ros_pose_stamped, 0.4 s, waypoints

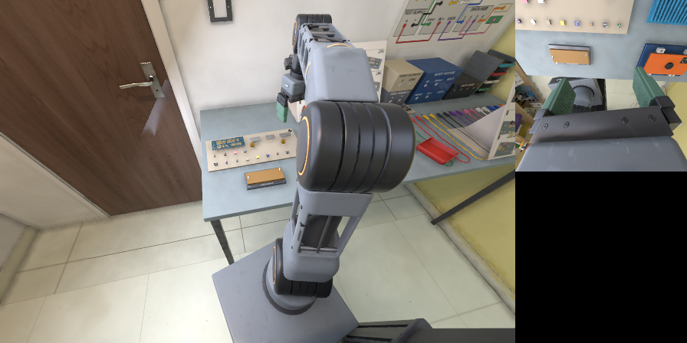R 391 -198 226, -1 0 -100, -3 -100 0, 94. Base. Head -27 51. Camera 8 131 545, 56 -29 -77, -46 -89 0
pose: {position: {x: 0.3913, y: -0.1984, z: 0.2264}, orientation: {x: 1.000, y: -0.013, z: -0.003, w: 0.002}}
gripper: {position: 0.0940}
base: {forward: 0.0000, left: 0.0000, turn_left: 0.000}
head: {pan: -0.478, tilt: 0.882}

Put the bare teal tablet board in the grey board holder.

pose: {position: {x: 0.5021, y: -0.0946, z: 0.1750}, orientation: {x: 1.000, y: 0.013, z: 0.002, w: -0.001}}
head: {pan: -0.476, tilt: 0.880}
